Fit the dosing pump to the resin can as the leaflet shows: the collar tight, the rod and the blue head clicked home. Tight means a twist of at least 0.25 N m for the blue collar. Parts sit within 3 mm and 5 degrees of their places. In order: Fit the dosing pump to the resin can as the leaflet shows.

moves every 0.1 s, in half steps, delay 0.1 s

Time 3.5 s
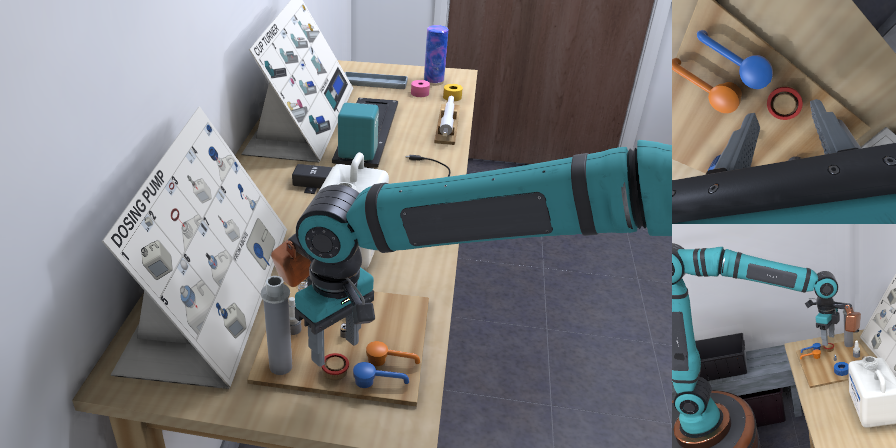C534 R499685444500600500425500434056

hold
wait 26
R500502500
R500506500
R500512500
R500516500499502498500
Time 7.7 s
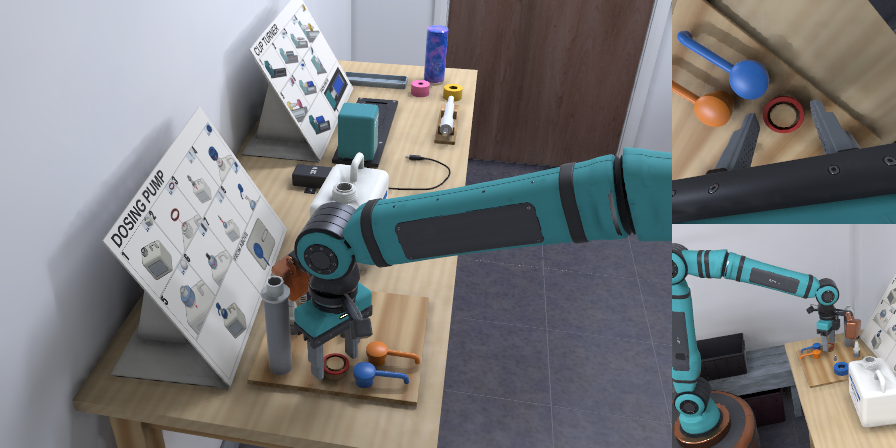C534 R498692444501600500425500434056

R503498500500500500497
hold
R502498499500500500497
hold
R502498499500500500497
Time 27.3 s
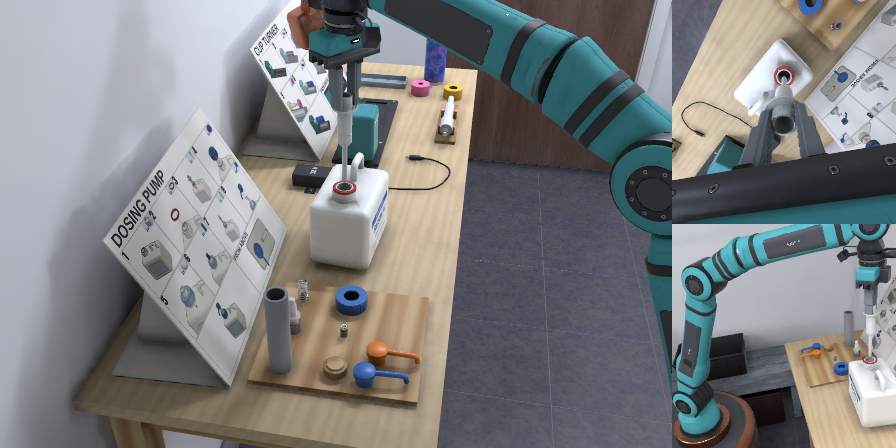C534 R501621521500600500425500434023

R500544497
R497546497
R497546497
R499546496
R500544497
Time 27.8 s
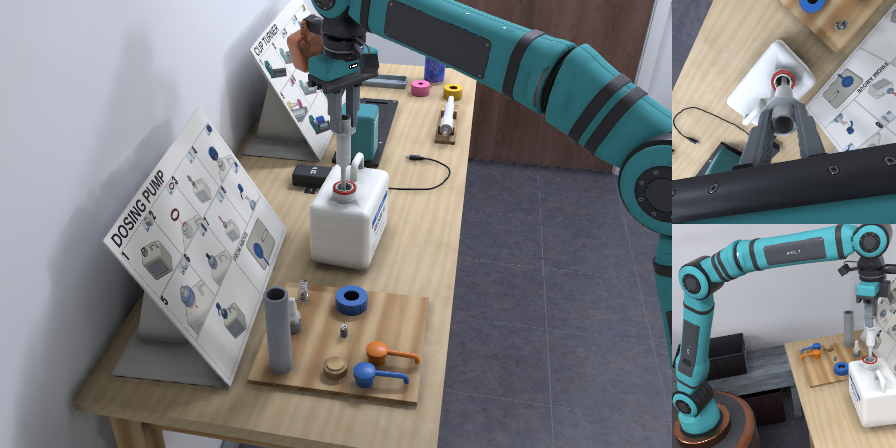C534 R501631521500600500425500434023

R503542497
R503536497
R503528497
R502516499
hold
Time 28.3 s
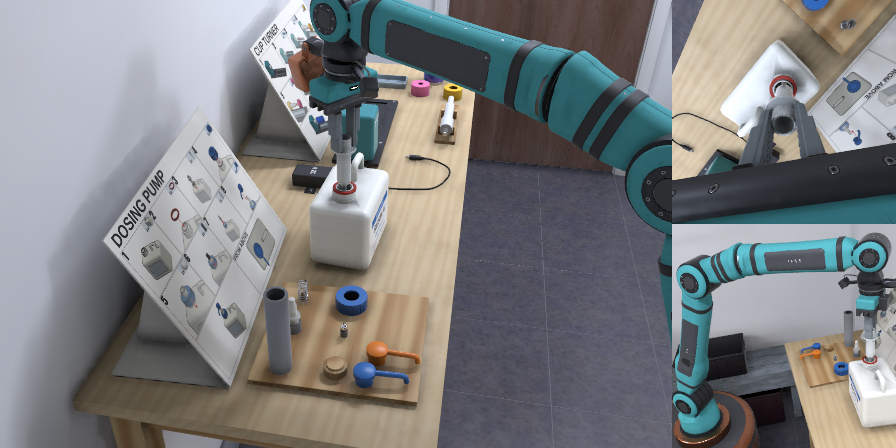C534 R501640521500600500425500434023

hold
R500498497
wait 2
R502500496
R502504496
R502510496
R500510497
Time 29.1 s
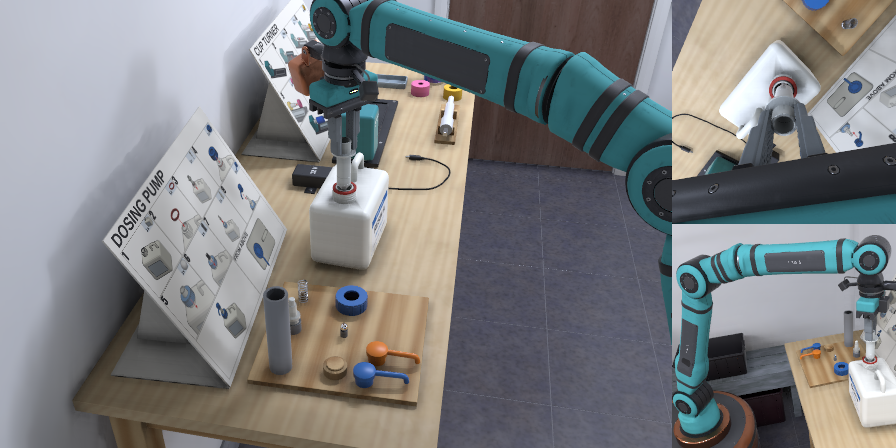C534 R501641521500600500425500434023

R500512497
R500510497
R502510499
R500496497
R500490497
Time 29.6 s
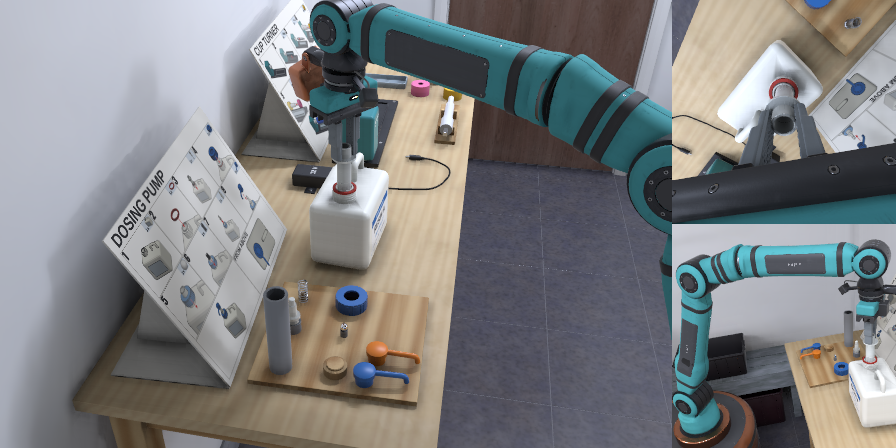C534 R501644521500600500425500434023

hold
hold
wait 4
R503498497
R503500497
R503504497
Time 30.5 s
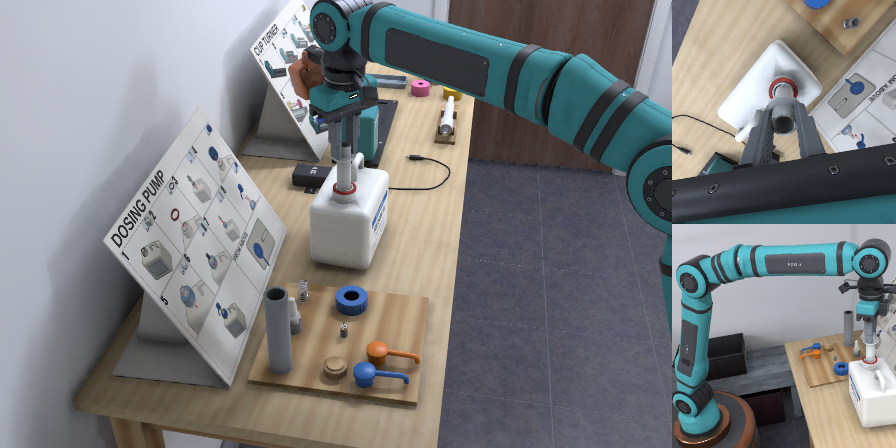C534 R501643521500600500425500434023

R502506499
R500510497
R500510497
R502512496
R503512497
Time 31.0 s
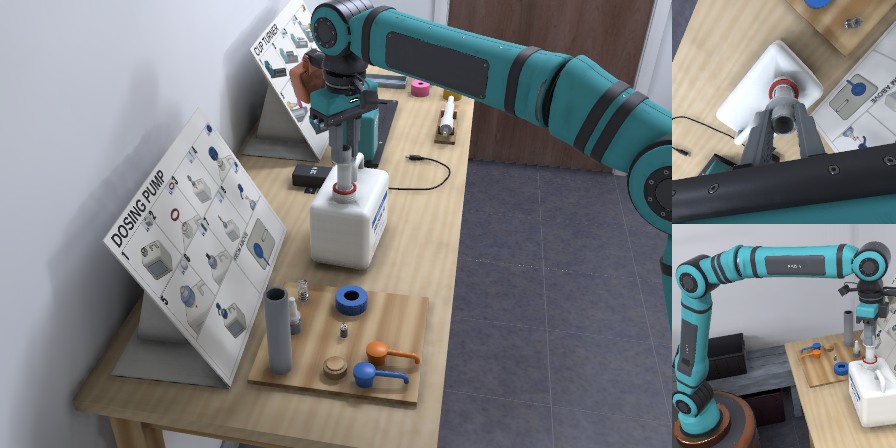C534 R501645521500600500425500434023

R503512497
R502512499
R500510497
R500510497
R500512497
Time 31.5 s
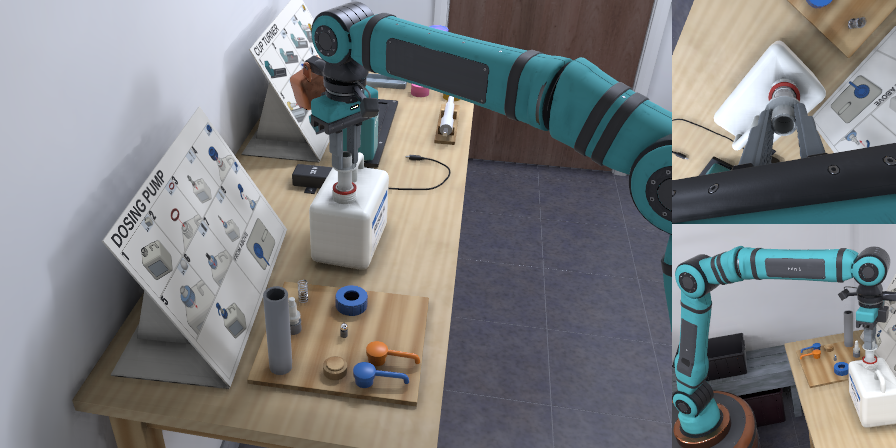C534 R501648521500600500425500434023

R500512497
R500512497
R500512497
R502510496
R502510496
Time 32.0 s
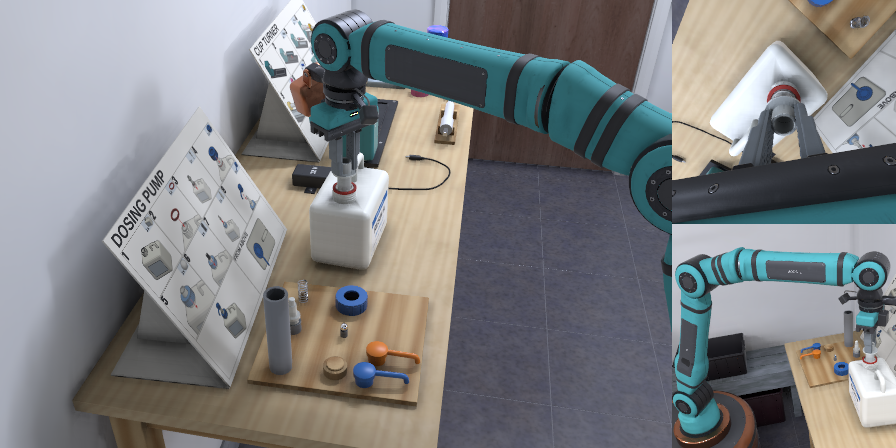C534 R501652521500600500425500434023

R502510496
R502512496
R500512497
R502512499
R502512499
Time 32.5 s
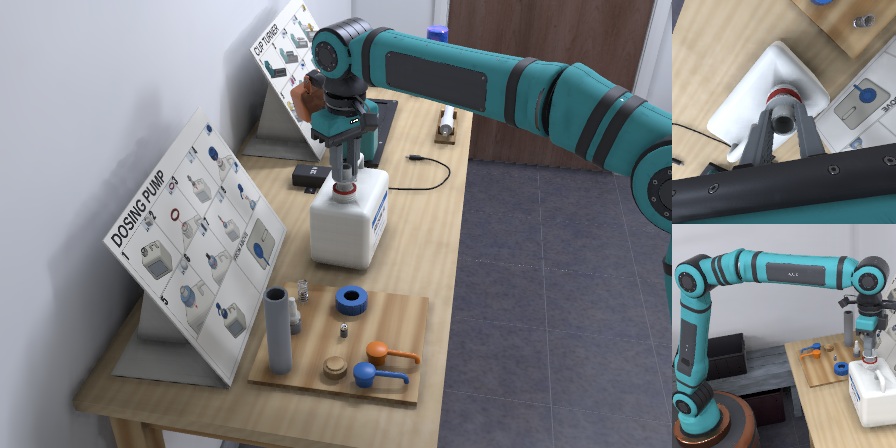C534 R501655521500600500425500434023

R502510499
R500508497
R500504497
R502504496
R503502497
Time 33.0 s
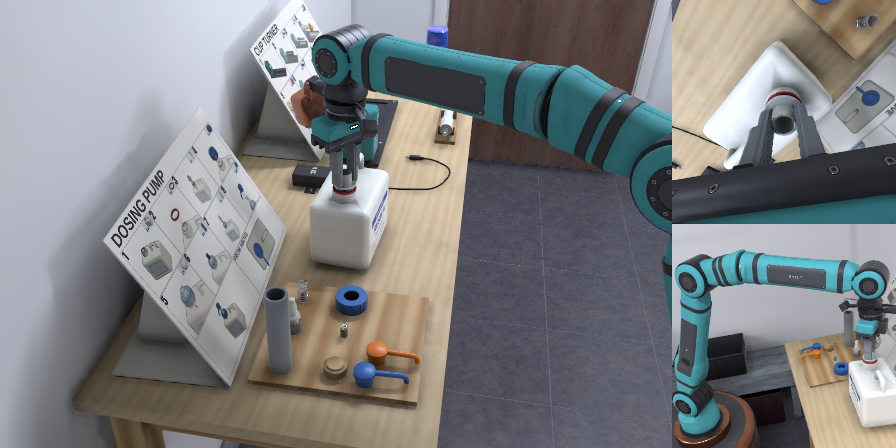C534 R501657521500600500425500434023

R503502497
R503502497
R502502496
R500502497
hold
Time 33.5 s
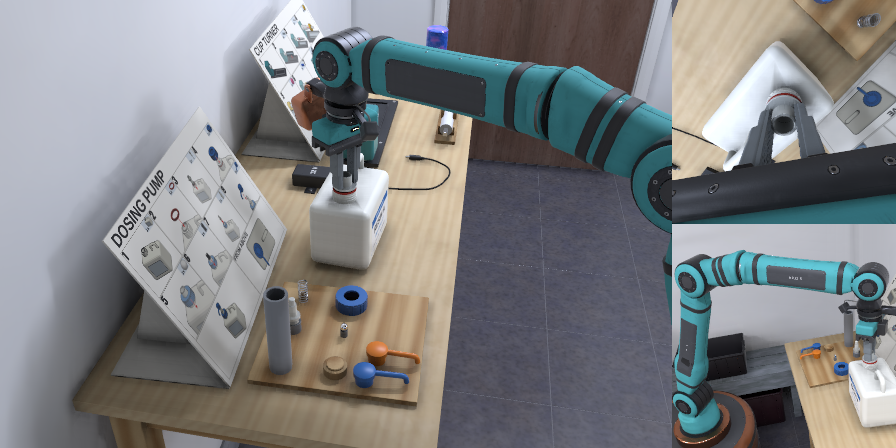C534 R501658521500600500425500434023

R502500499
R502500499
R502502499
hold
R502498499
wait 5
R500498497500500500515
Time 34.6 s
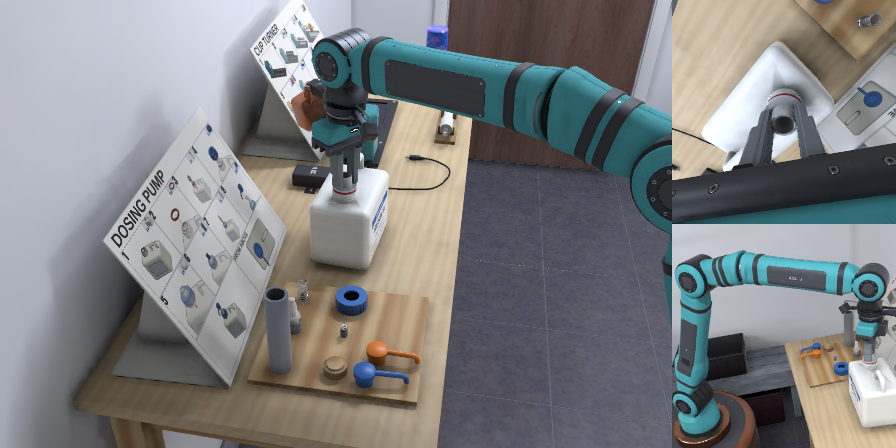C534 R501659521500600500425500434023

R500498497500500500512
hold
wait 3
R502492499
R502488499
R502476496
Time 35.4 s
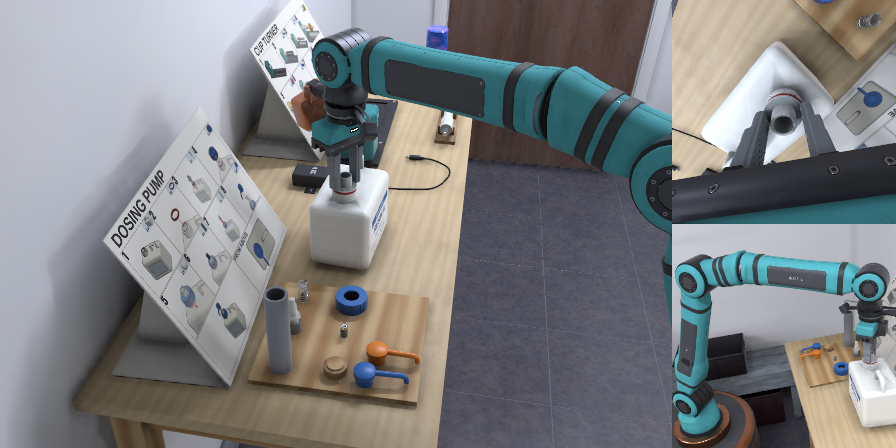C534 R501658521500600500425500434035

R500464494500500500536
R501450483501498502500
R502442472500496500500
R506450448500492500500
R505464432500490500500
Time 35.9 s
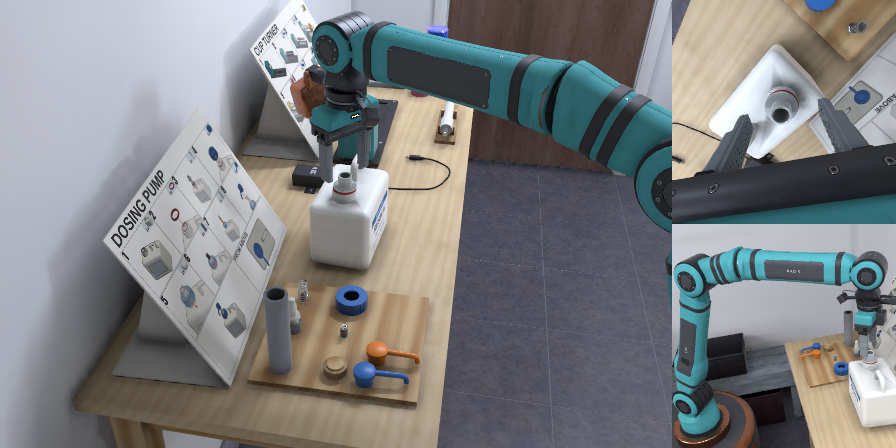C534 R501650519500600500426500433071

R507480418500488500500
R507490413500488500500
R509494411500486500500
R509496411500486500500
R510496410500486500500
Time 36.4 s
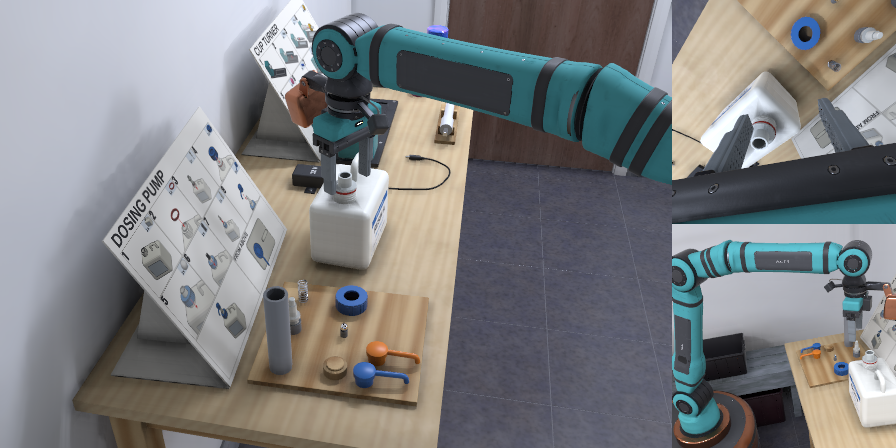C534 R503647502500600500432500427071

R510502413498488501500
R508516417498488501500
R507534428498488501500
R506556448500488500500
R504572471500488500500
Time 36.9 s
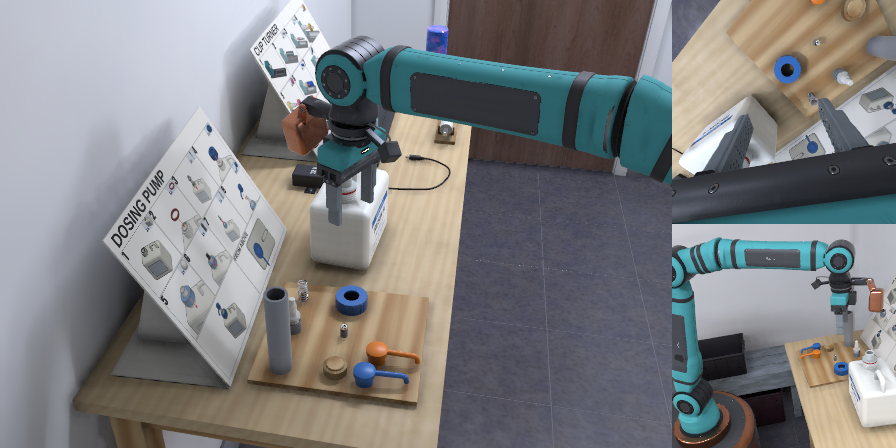C534 R504650484500600500439500420071

R502582487
R500584497
R500586500
R502586499
R502586499
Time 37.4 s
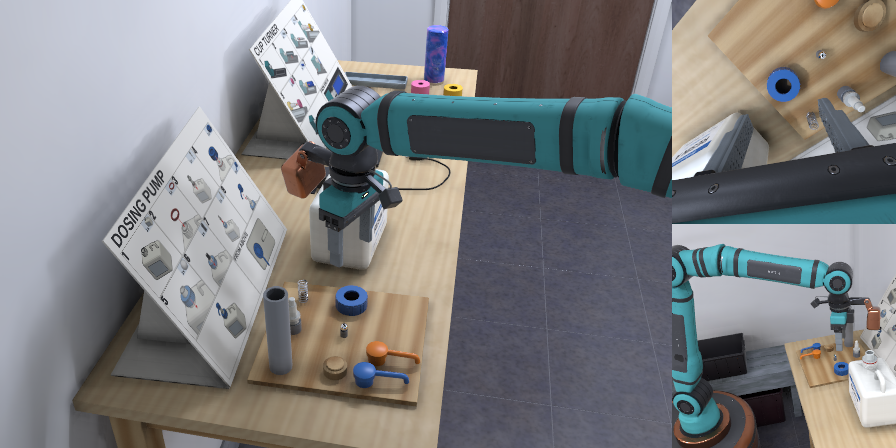C534 R504669482500600500443500418071

R500582500
R500576500
R500570497
R502560499
R502550499
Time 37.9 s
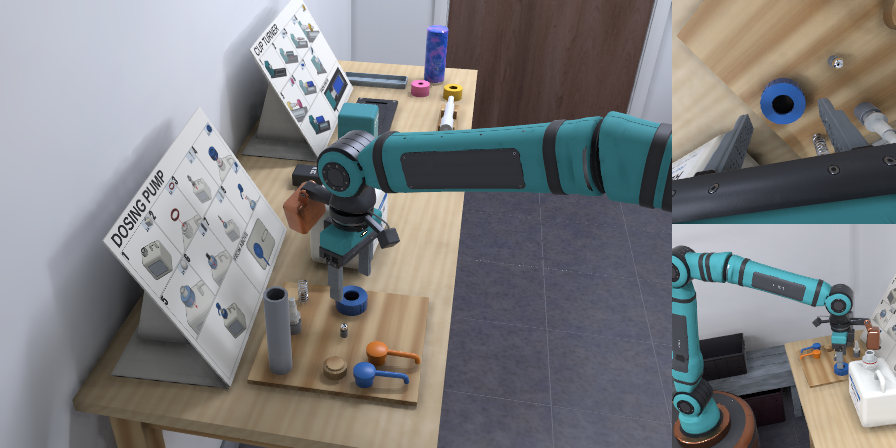C534 R504686482500600500443500418071

R503538500
R503528497
R503518497
R503510497
R502504499
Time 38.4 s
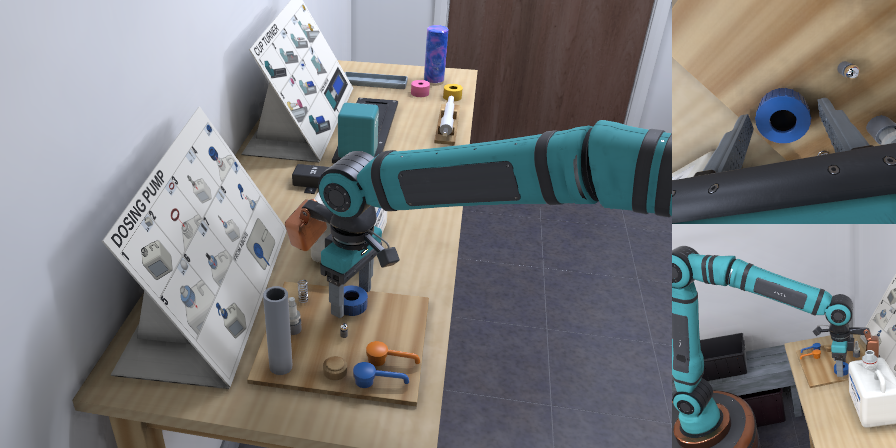C534 R504694482500600500443500418071

hold
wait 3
R501498502
hold
hold
hold
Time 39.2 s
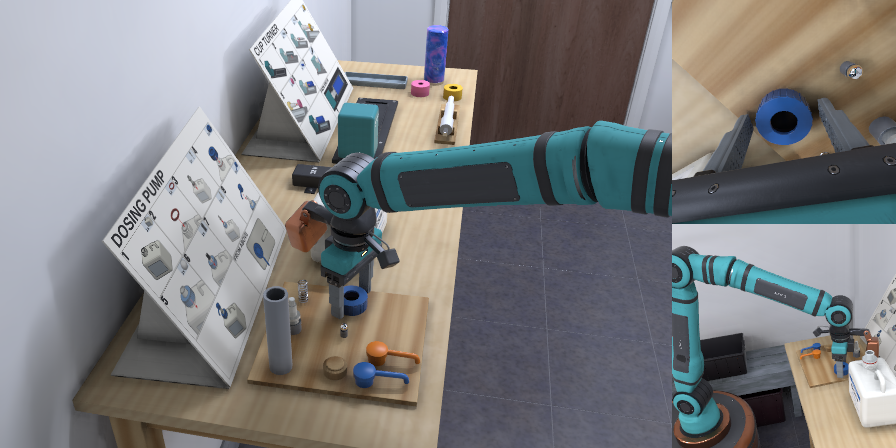C534 R504694482500600500443500418071

hold
R502498499500500500494
hold
R502498499500500500495
hold
R502496499500500500494
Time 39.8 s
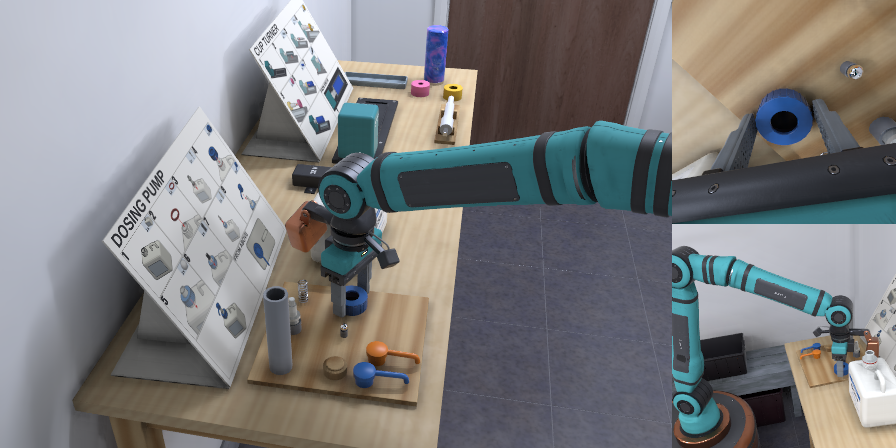C534 R505694482500600500443500418061

hold
R502496499500500500494
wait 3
R502498499500500500494
hold
hold
R502494499
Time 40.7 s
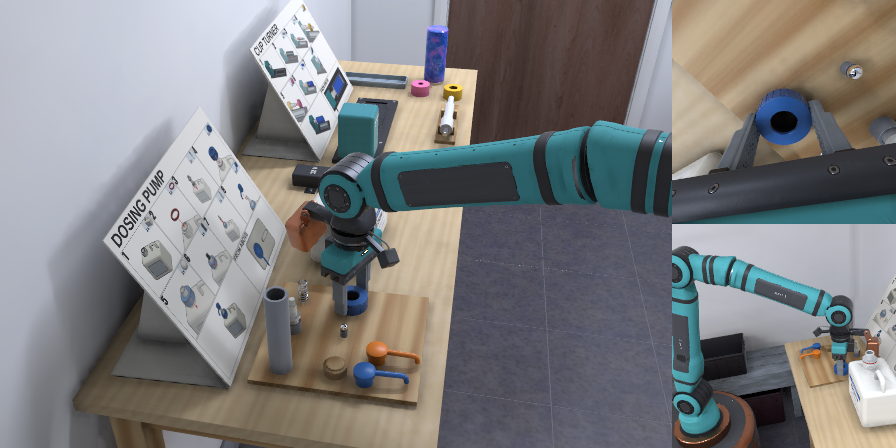C534 R505694482500600500443500418053

R502490499
R500478497
R500466497
R500450497
R500436497
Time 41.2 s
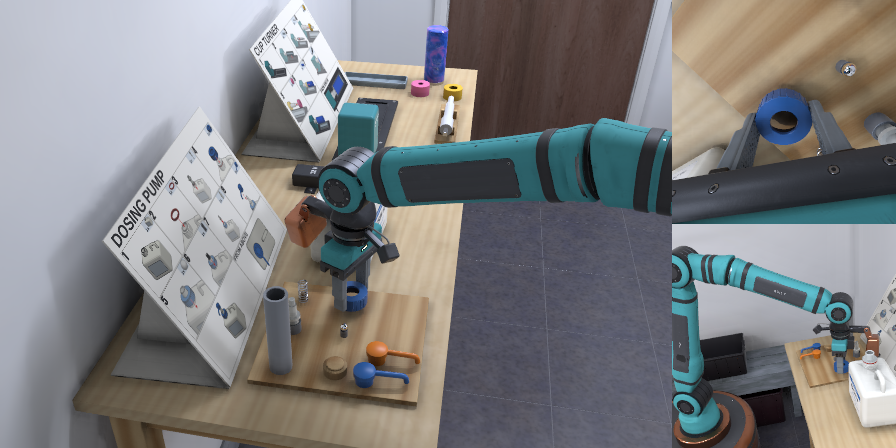C534 R504691482500600500443500418053

R500424497
R502418496
R503414497
R503414500
R503412500
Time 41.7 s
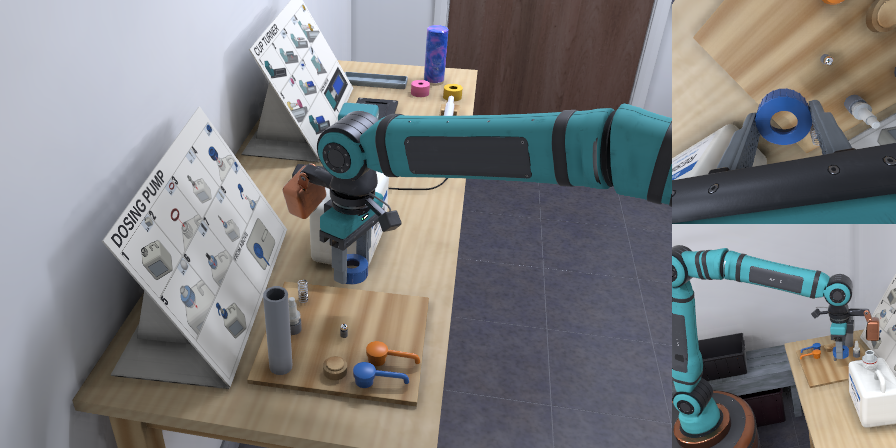C534 R504675482500600500443500418053

R502412499
R503412497
R502414499
R501414507
R499418517
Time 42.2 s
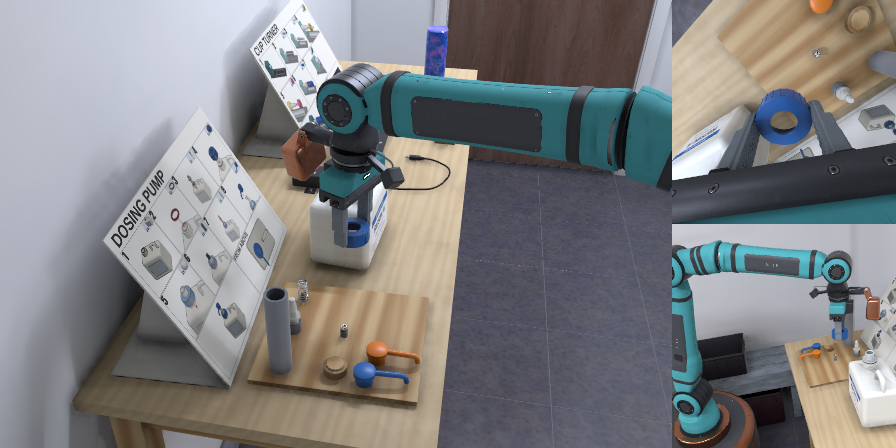C534 R505656482500600500443500418053

R498434538
R498454559
R497476576
R496488582
R495492583
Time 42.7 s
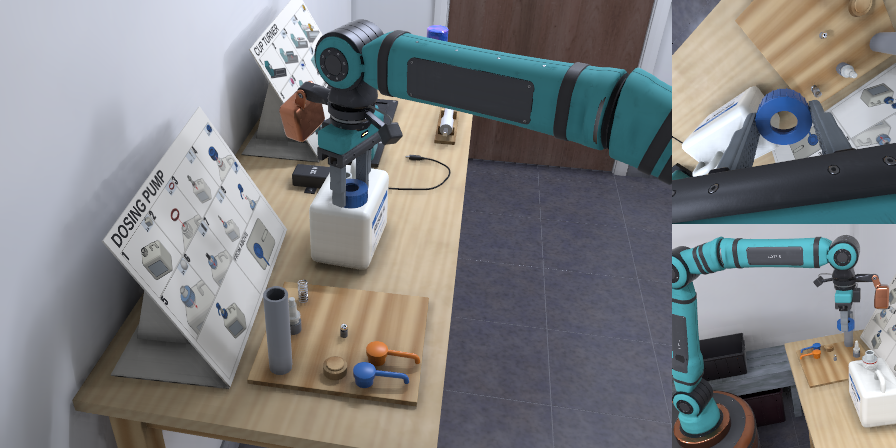C534 R504645493500600499443499418053

R495492583
R493492585
R495494583
R495498580
R495506575
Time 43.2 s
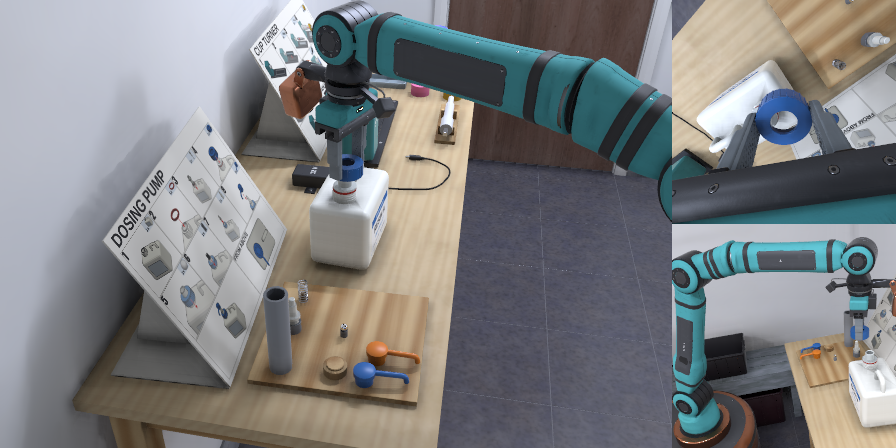C534 R502644511500600499443499418053

R495524559
R497540539
R498546520
R500544506
R500534500
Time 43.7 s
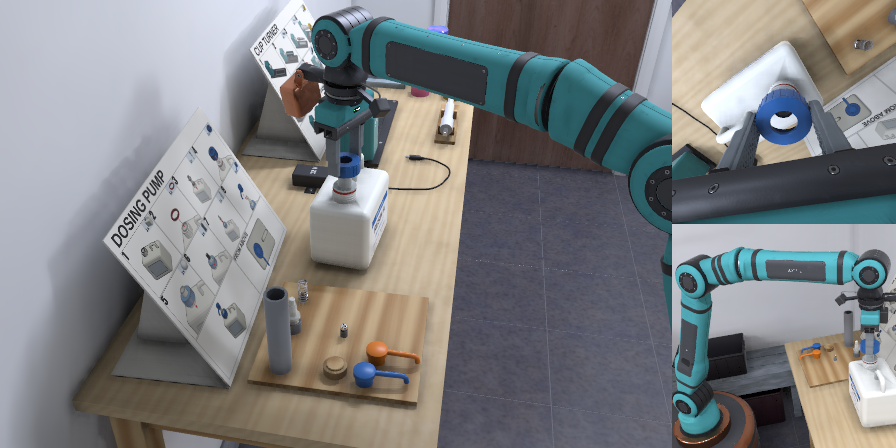C534 R501651522500600499443499418053

R502526496
R500516497
R500510497
hold
hold
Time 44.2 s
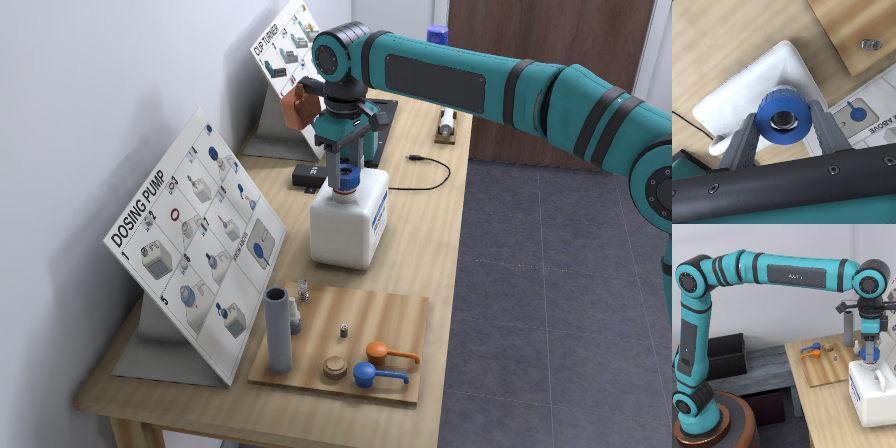C534 R501656522500600500443500418053

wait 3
R502496496
hold
hold
R500498497
R500500497
R502502496
R502502496
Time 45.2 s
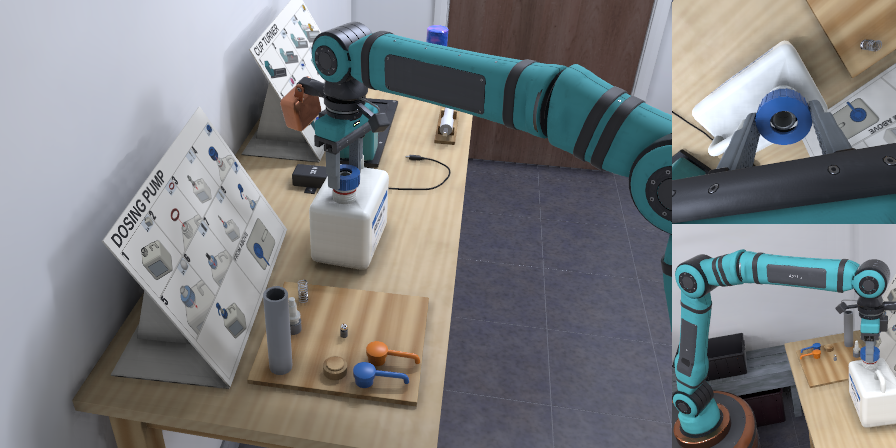C534 R501656521500600500443500418053

R503502497
R502502499
R502502499
R500502497
R500502497
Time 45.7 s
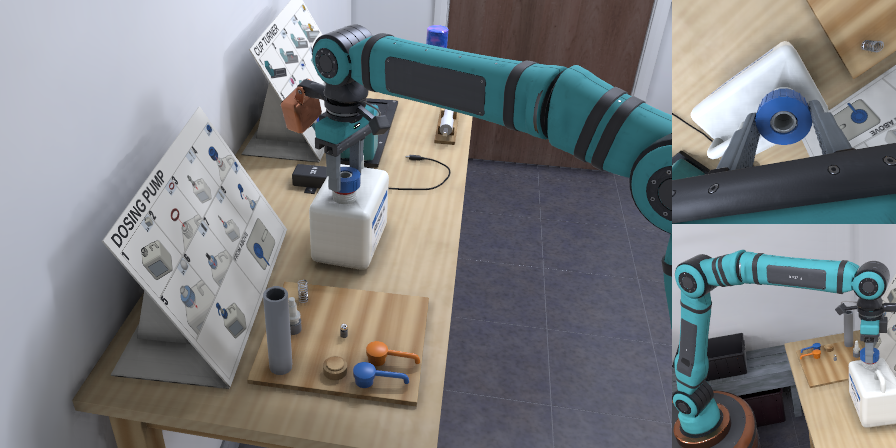C534 R501657521500600500443500418053

R502504496
R502504496
R502504496
R500504497
R502504499
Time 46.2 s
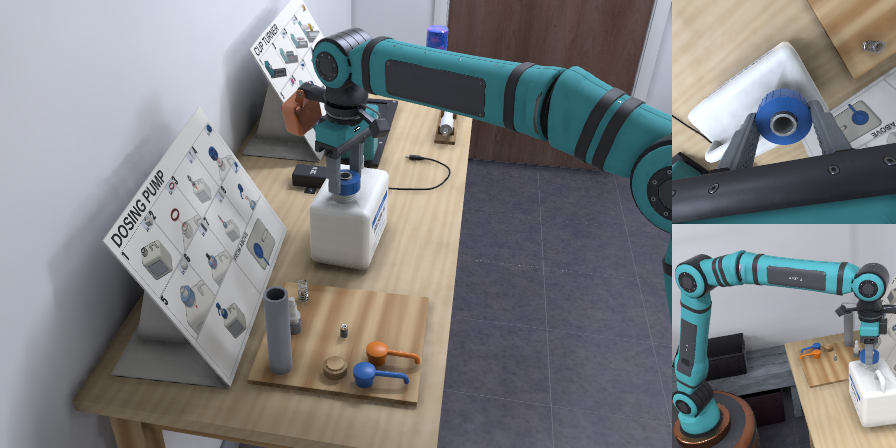C534 R501659521500600500443500418053

R502504499
R502496496
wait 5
R502498496500506500500
R502500496500516500500
R502502496500534500500
R502502496500552500500
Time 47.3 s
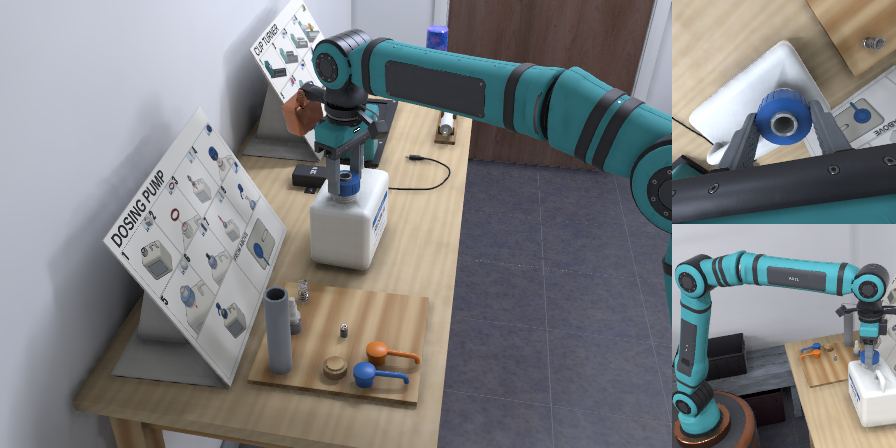C534 R501659521500600500439499421053

R502502496500568500500
R503502497500580500500
R503502497500588500500
R503500497500594500500
R503500497500596500500
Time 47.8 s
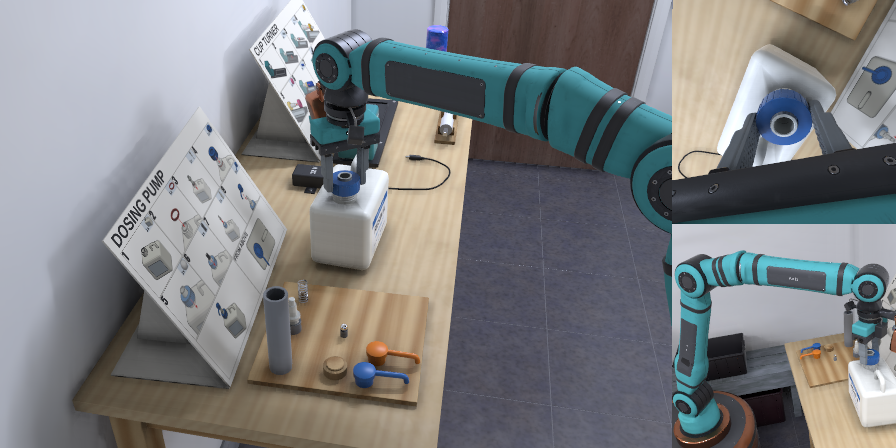C534 R501659521499600500407499463053

R503500497500598500500
R503500497500596500500
R503500497500596500500
R503500497500596500500
R503500497500598500500
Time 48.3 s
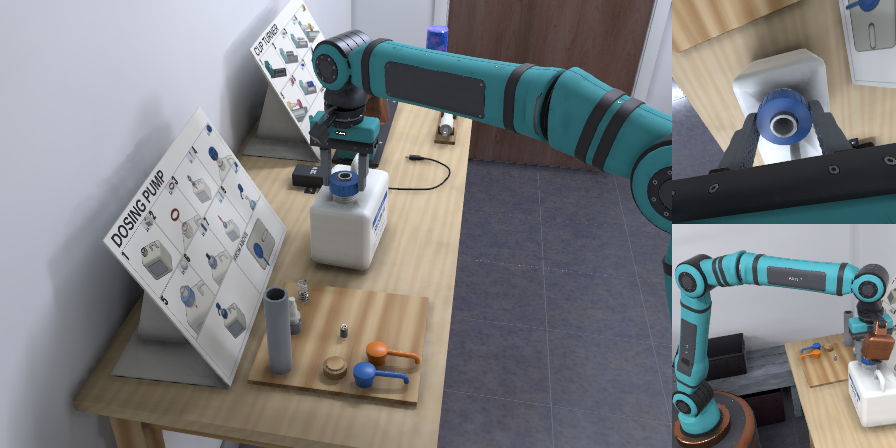C534 R501659521499600500406499533053

R503500497500598500500
R503500497500596500500
R503500497500596500500
R503502497500596500500
R503500497500596500500
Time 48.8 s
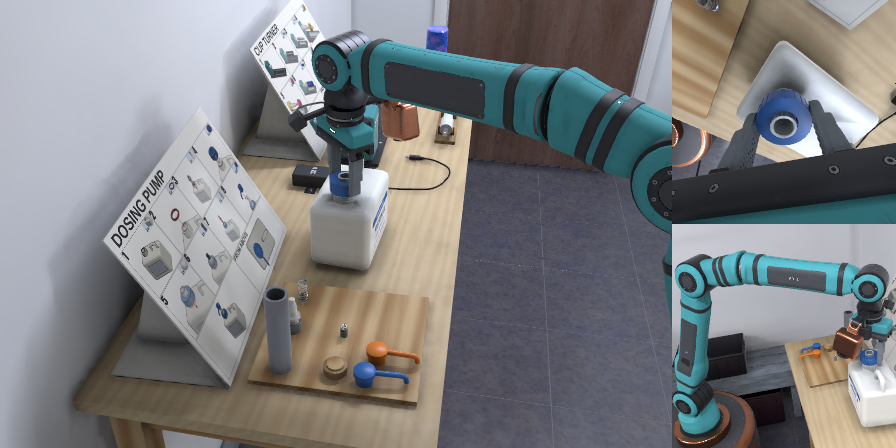C534 R501659521500600500451499587053

R503500497500590500500
R503500497500582500500
R503500497499570498500
R503500497499556498500
R503500497500538500500
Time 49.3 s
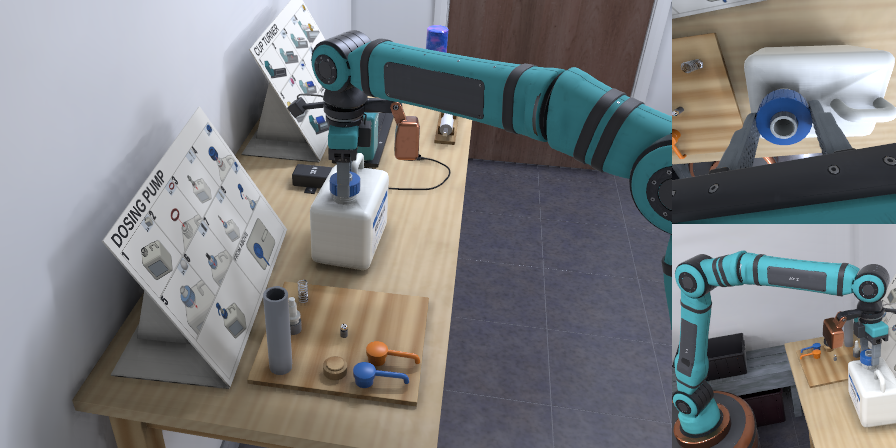C534 R501660521500600500510500600053

R503500497500520500500
hold
hold
hold
R503498497
hold
hold
R503498497500500500505
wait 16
R502498499500500500515
hold
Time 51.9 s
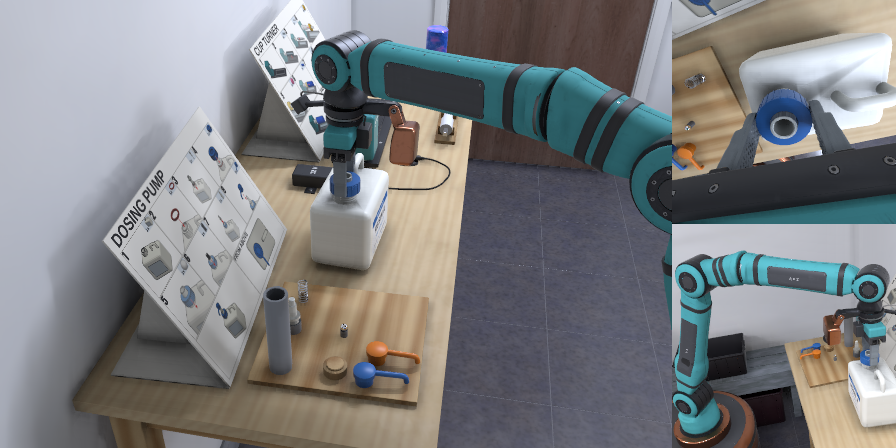C534 R501660521500600500522500598053

hold
R500496497
hold
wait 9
R500498497500486500500
R500498497500462500500
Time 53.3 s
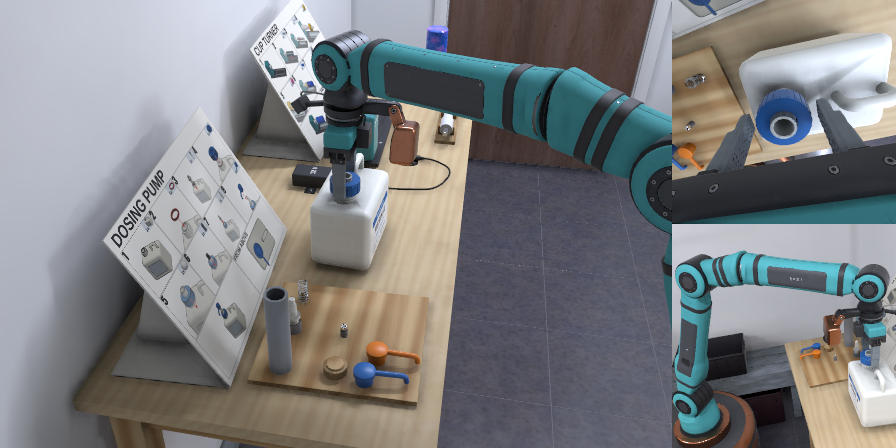C534 R501660521500600500522500598068

R500498497500438500500
R503496497500426500500
R503496497500422500500
R503496497500422500500
R500498497500422500500
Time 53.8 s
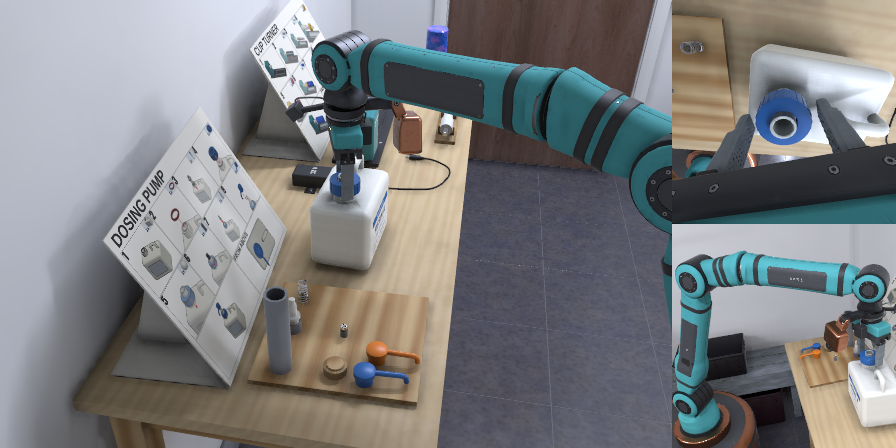C534 R501660521500600500481500598068

R500498497500424500500
R500498497500424500500
R500496497500424500500
R500496497501422502500
R500496497501422502500
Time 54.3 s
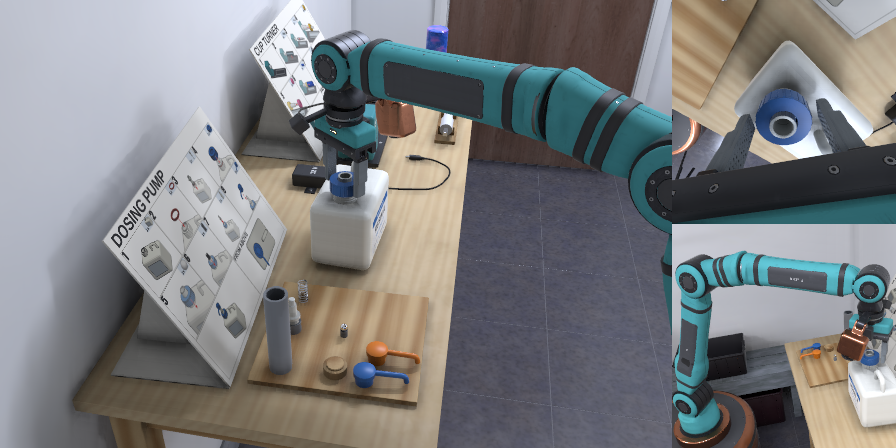C534 R501660521500600499430501572068

R502498499500422500500
R502498499500424500500
R502498499500424500500
R502496496500424500500
R502496496500422500500
